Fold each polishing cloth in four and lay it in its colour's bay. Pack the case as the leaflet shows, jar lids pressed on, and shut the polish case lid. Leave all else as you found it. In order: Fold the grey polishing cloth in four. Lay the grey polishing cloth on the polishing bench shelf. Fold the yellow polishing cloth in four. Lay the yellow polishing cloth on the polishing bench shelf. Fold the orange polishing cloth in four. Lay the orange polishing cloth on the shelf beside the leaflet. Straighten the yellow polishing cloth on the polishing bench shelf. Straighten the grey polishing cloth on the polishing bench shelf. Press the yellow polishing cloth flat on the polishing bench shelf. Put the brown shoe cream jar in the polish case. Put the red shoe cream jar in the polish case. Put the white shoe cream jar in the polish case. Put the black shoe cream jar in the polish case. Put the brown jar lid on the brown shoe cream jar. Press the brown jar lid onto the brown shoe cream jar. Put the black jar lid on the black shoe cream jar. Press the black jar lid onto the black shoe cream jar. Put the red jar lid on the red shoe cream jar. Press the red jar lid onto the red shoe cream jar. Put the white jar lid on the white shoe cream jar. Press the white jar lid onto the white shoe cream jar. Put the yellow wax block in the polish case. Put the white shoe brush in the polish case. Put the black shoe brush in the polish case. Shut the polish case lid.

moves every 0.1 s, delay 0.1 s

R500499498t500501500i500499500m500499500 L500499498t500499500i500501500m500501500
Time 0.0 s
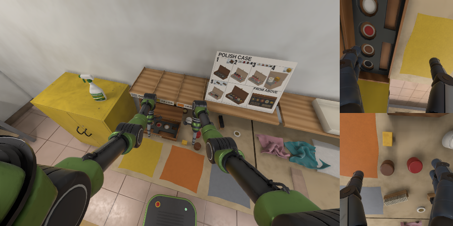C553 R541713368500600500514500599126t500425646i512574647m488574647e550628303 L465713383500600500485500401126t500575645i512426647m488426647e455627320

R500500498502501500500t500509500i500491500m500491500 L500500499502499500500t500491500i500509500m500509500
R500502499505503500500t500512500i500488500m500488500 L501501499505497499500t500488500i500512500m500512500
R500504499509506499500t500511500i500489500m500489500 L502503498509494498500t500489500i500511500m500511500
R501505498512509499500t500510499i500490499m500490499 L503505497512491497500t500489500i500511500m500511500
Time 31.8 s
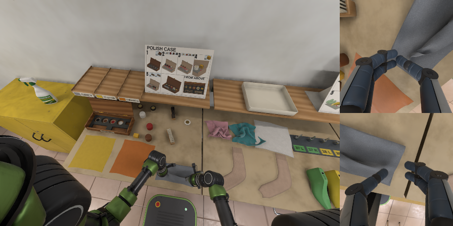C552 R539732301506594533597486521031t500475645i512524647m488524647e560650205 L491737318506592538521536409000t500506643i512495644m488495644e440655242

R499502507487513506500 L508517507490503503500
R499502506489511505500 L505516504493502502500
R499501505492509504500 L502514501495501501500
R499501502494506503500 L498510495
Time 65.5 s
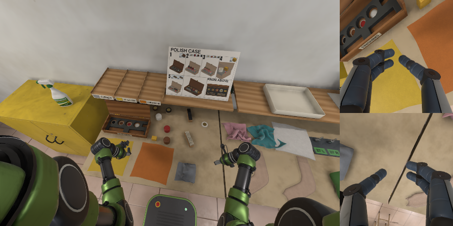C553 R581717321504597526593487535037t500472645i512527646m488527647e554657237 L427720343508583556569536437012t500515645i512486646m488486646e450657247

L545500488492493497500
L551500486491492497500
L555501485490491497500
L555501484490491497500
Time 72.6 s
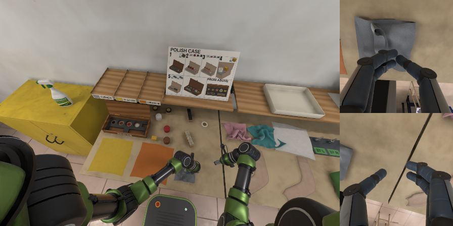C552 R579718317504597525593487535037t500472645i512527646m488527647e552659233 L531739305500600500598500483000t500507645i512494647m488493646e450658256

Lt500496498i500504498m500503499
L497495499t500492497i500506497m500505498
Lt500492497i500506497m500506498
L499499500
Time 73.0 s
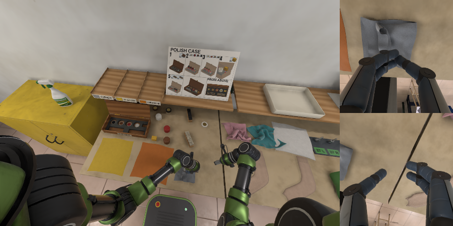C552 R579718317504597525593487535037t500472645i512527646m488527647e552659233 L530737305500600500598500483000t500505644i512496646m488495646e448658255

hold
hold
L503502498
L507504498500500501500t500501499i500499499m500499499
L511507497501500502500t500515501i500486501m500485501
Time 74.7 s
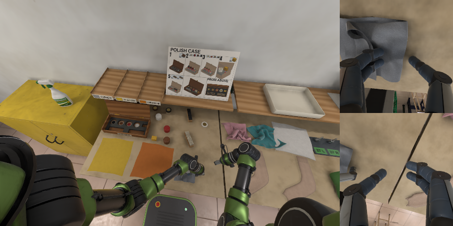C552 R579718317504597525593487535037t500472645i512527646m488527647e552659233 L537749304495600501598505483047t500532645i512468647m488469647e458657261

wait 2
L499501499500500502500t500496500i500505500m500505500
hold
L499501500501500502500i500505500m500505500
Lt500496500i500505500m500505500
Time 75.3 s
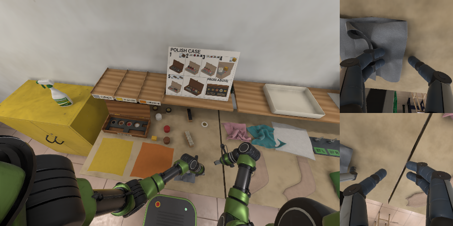C552 R579718317504597525593487535037t500472645i512527646m488527647e552659233 L538749304495600501598505483042t500531645i512471647m488471647e458657262

Lt500496500i500505500m500505500
Lt500496500i500505500m500505500
Lt500496500i500505500m500505500
Lt500496500i500505500m500505500
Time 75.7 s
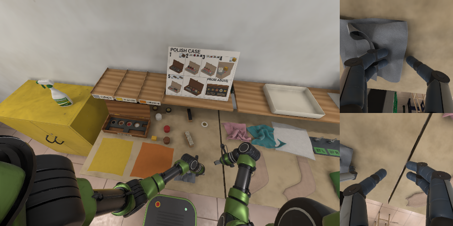C552 R579718317504597525593487535037t500472645i512527646m488527647e552659233 L538749304494600501598506483034t500527645i512476647m488477647e459657262

Lt500496500i500505500m500505500
Lt500496500i500505500m500505500
Lt500496501i500505500m500505500
Lt500496501i500506500m500505500
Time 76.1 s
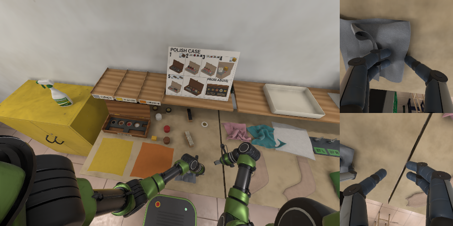C552 R579718317504597525593487535037t500472645i512527646m488527647e552659233 L538749304494600501598506483025t500524645i512482647m488482647e459657262

Lt500496500i500506500m500505500
Lt500494500i500506500m500505500
Lt500494500i500506500m500505500
Lt500495500i500506500m500505500
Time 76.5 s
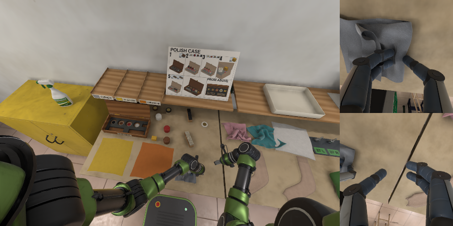C552 R579718317504597526593487535037t500472645i512527646m488527647e552659233 L538749304494600501598506483015t500520646i512488647m488487647e459657262

Lt500494500i500506500m500506500
Lt500494500i500506500m500506500
Lt500494499i500506499m500506499
Lt500493499i500506499m500507499
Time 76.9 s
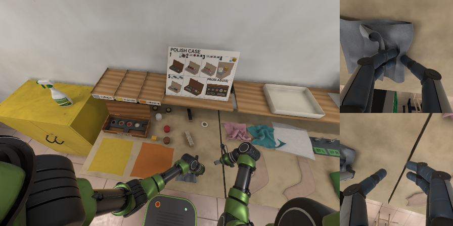C552 R579718317504597525593487535037t500472645i512527646m488527647e552659233 L538749304494600502598506483007t500516646i512493647m488491647e459657262

Lt500493499m500507499
L497500498t500498499i500501499m500504499
L496496498t500494497i500504498m500504498
L495490499t500490496i500507497m500507497
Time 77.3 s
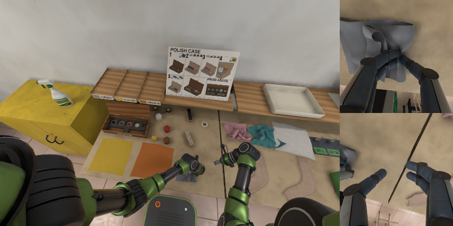C552 R579718317504597525593487535037t500472645i512527646m488527647e552659233 L538749304494600502598506483000t500513647i512497647m488496647e459657262

L494482501499500499500t500489496i500508497m500507497
L492476502499501497500
L489474502
L488474501500502497500
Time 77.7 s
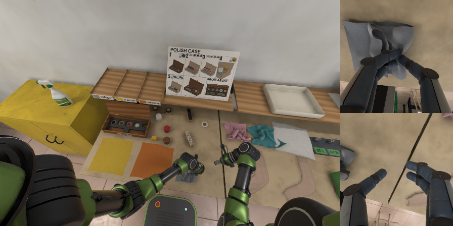C552 R579718317504597525593487535037t500472645i512527646m488527647e552659233 L536744304495600501598505482000t500511646i512498647m488497647e456657260

L487473502500502497500
L486473502500503496500
L487473503500503496500
L488473503500503496500
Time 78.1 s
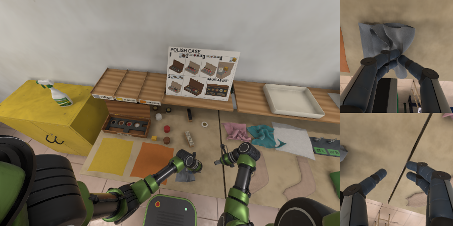C552 R579718317504597525593487535037t500472645i512527646m488527647e552659233 L533736305499600501598501480000t500511646i512498647m488497647e450658256

L489472503501504497500
L489471503502505497500
L490471502502505497500
L490471501502505496500
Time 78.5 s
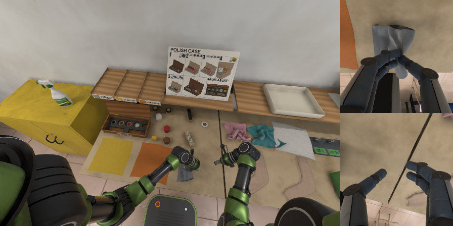C552 R579718317504597525593487535037t500472645i512527646m488527647e552659233 L529727306503600501597497476000t500511646i512498647m488497647e446659253

L491470501502505496500
L491471501502505497500
L492475502501504497500
L494481502501503498500
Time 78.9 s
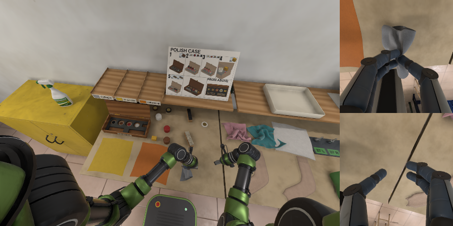C552 R579718317504597525593487535037t500472645i512527646m488527647e552659233 L526718307508600504595494470000t500511646i512498647m488497647e443659251

L496488501
hold
hold
hold
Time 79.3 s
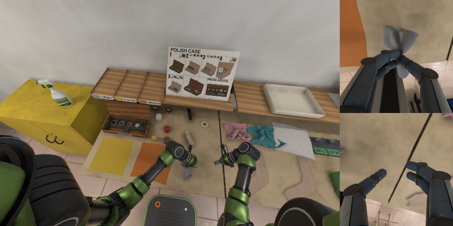C552 R579718317504597525593487535037t500472645i512527646m488527647e552659233 L525713308509599504594492468000t500511646i512498647m488497647e442659250

hold
hold
hold
hold
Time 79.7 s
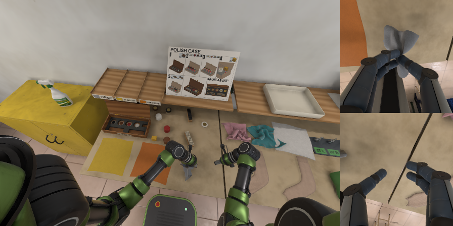C552 R579718317504597525593487535037t500472645i512527646m488527647e552659233 L525713308509599504594492468000t500511646i512498647m488497647e442659250

hold
hold
hold
hold
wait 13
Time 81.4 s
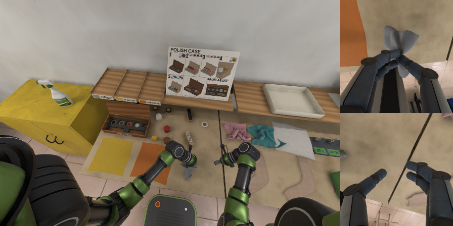C552 R579718317504597525593487535037t500472645i512527646m488527647e552659233 L525713308509599504594492468000t500511646i512498647m488497647e442659250

hold
hold
hold
hold
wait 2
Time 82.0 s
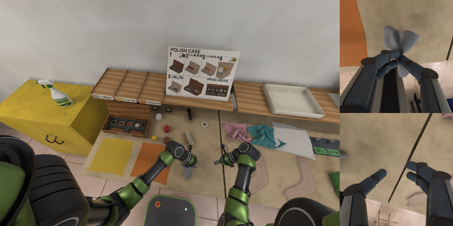C552 R579718317504597525593487535037t500472645i512527646m488527647e552659233 L525713308509599504594492468000t500511646i512498647m488497647e442659250

hold
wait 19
L497496502503502500500
L494491505505505501500
L490485508509508502500
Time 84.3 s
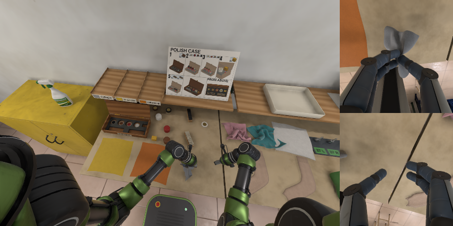C552 R579718317504597525593487535037t500472645i512527646m488527647e552659233 L525712308509599505594493467000t500511646i512498647m488497647e442659250

L488481511511510503500
L487478513513511504500
L487477515514511504500
L487477515514512505500
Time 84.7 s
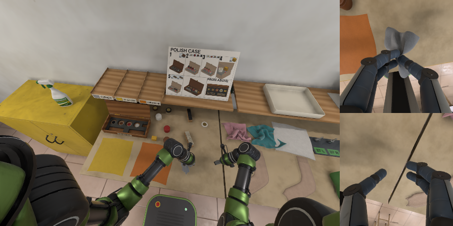C552 R579718317504597525593487535037t500472645i512527646m488527647e552659233 L521706312507598517590501456000t500511646i512498647m488497647e441659249

L487476514514512505500
L486477514514512504500
L486477514514512504500
L486477514514512504500
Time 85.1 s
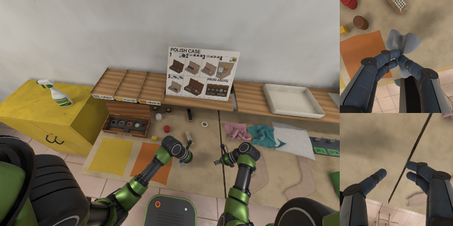C552 R579718317504597525593487535037t500472645i512527646m488527647e552659233 L517699318506595531583512446000t500511646i512498647m488497647e441659248

L486476515514512505500
L487476515514511505500
L489475516514511506500
L489475516514511507500
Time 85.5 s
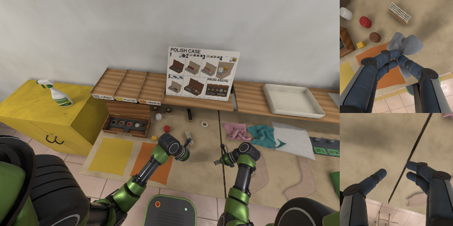C552 R579718317504597525593487535037t500472645i512527646m488527647e552659233 L513691323507589545574525438000t500511646i512498647m488497647e440659247

L490474517514511507500
L490474518514510507500
L490473518514510508500
L490473518513510508500
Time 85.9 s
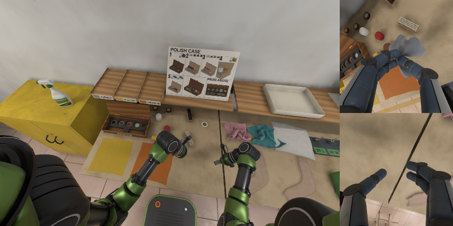C552 R579718317504597525593487535037t500472645i512527646m488527647e552659233 L510683329507582557564540435000t500511646i512498647m488497647e440659248

L490473518514510508500
L491473518514510508500
L491473518514510508500
L491473518514510508500
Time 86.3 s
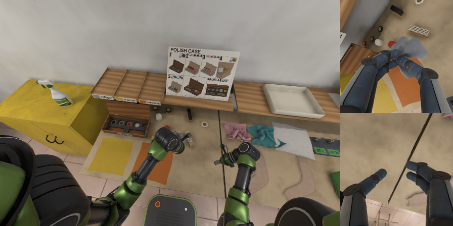C552 R579718317504597525593487535037t500472645i512527646m488527647e552659233 L507674336507573568552556435000t500511646i512498647m488497647e442659249

L491473518513510508500
L491473518514510508500
L490472519514510508500
L490471521514509508500
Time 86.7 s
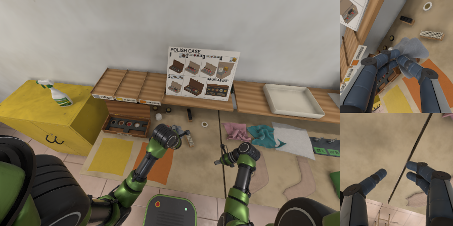C552 R579718317504597525593487535037t500472645i512527646m488527647e552659233 L504665342510562578540569440000t500511646i512498647m488497647e443659251

L491469523514509509500
L492467525514508510500
L493465527514507511500
L494464530514506511500
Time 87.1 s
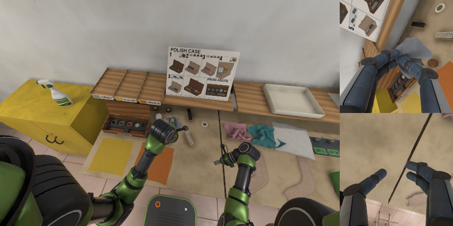C553 R581717321504597526593487535037t500472645i512527646m488527647e554657237 L503654354512551585527581448000t500510646i512498647m488497647e447657257

L496464531513506511500
L496464531513506511500
L496464531514505512500
L496464531514505512500
